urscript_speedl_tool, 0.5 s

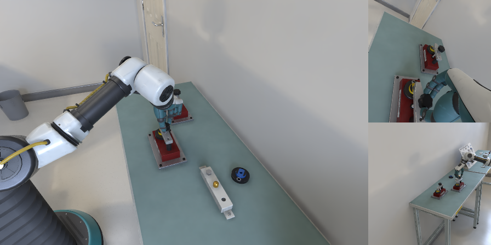R -63 424 532, 0 100 -1, 17 1 99, 26, tips 14 24 124, 24 65 126, 6 65 125, -10 42 56, -22 42 51. Base. Camera 548, 0 62 79, 100 0 0

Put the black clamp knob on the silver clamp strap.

speedl(in_tool([-0.002, -0.001, 0.000, 0.00, 0.01, 1.85]), a=5)
rq_move(226)
set_thumb([0.000, 0.000, 0.000])
set_index([0.000, 0.000, 0.000])
set_middle([0.000, 0.000, 0.000])
set_ring([0.000, 0.000, 0.000])
set_little([0.000, 0.000, 0.000])
set_base([0.000, 0.000, 0.000])
